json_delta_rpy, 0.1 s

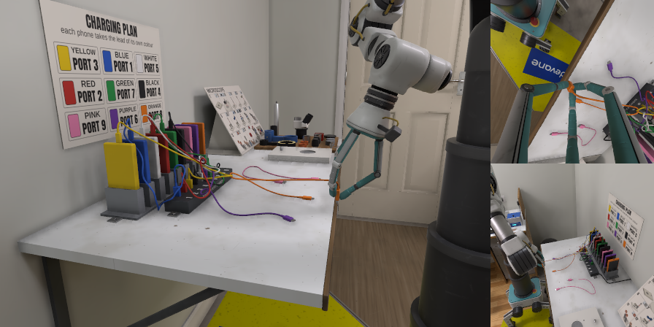R 231 -140 43, 35 -1 -94, 94 0 35, 4, tips 0 -14 199, 4 3 199, -4 3 199. Base. Camera 214 562 286, 30 -92 -25, -95 -30 -2

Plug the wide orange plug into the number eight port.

{"arm": {"position": {"x": 10.8, "y": -4.8, "z": 9.0}, "rotation": {"roll": 0.0, "pitch": 0.0, "yaw": 3.5}, "grip": 0.03, "thumb": {"thumb_x": 0.0, "thumb_y": 1.1, "thumb_z": -0.1}, "index": {"index_x": -1.1, "index_y": -1.1, "index_z": 0.0}, "middle": {"middle_x": 1.1, "middle_y": -1.0, "middle_z": -1.0}}}
